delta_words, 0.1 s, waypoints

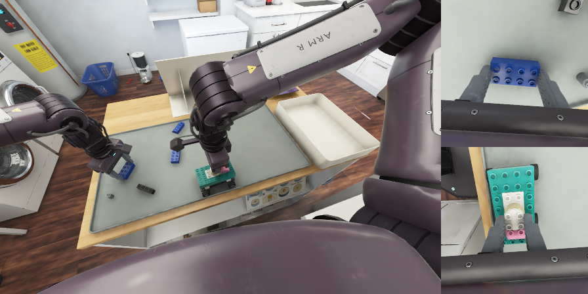R -18 416 226, 0 100 0, -34 0 94, 24. L -369 509 263, 0 100 0, -17 0 -99, 62. Base. Head -12 54. Camera 539, 0 81 59, 100 0 0

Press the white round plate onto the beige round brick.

R right 1 down 9 tipaway 0 close 24 L down 1 tipaway 0 close 10 B500500500 E497500
